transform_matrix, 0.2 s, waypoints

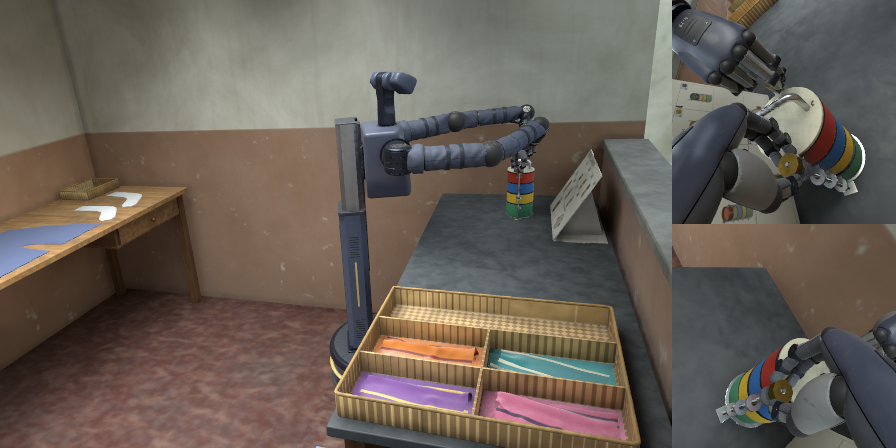R 598 56 1006, -1 0 -100, -26 97 0, 16, tips 13 31 124, 24 60 126, 5 63 125, -10 43 56, -22 42 51. L 655 186 1005, 1 -1 -100, 24 97 -1, 15, tips 16 -31 124, 24 -64 125, 6 -60 124, -10 -43 56, -22 -42 51. Base. Camera -105 -2141 1630, -4 94 -34, 100 1 -8
right matrix: -0.967 -0.256 -0.014 0.598 -0.256 0.967 -0.003 0.056 0.014 0.001 -1.000 1.006; gripper: 0.016; thumb: 0.013 0.031 0.124; index: 0.024 0.060 0.126; middle: 0.005 0.063 0.125; ring: -0.010 0.043 0.056; little: -0.022 0.042 0.051
left matrix: -0.970 0.241 0.005 0.655 0.241 0.970 -0.008 0.186 -0.007 -0.006 -1.000 1.005; gripper: 0.015; thumb: 0.016 -0.031 0.124; index: 0.024 -0.064 0.125; middle: 0.006 -0.060 0.124; ring: -0.010 -0.043 0.056; little: -0.022 -0.042 0.051
base: 0.000 0.000 0.000

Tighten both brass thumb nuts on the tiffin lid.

right matrix: -0.994 -0.105 -0.011 0.599 -0.105 0.994 -0.005 0.056 0.012 -0.004 -1.000 1.006; gripper: 0.000; thumb: 0.019 0.063 0.111; index: 0.021 0.044 0.119; middle: 0.005 0.048 0.118; little: -0.021 0.041 0.051
left matrix: -0.969 0.246 0.000 0.653 0.246 0.969 0.000 0.186 0.000 0.000 -1.000 1.005; gripper: 0.000; thumb: 0.016 -0.058 0.114; index: 0.022 -0.049 0.120; middle: 0.006 -0.052 0.121; ring: -0.011 -0.042 0.056; little: -0.021 -0.041 0.051
